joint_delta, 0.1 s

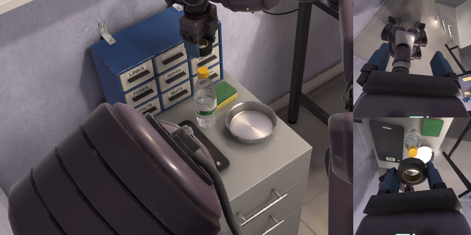R joints 8 84 -4 83 86 -81 21, 490 -672 912, 0 1 -100, -42 -91 -1, 61. L joints 157 26 -125 128 133 -30 87, 387 -28 1053, 0 0 -100, 0 -100 0, 94. Torso joints 205. Camera 265 300 1759, 21 -63 -75, -97 -20 -10

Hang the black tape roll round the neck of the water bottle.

R516471475481474516491489 L501500500500500500500500
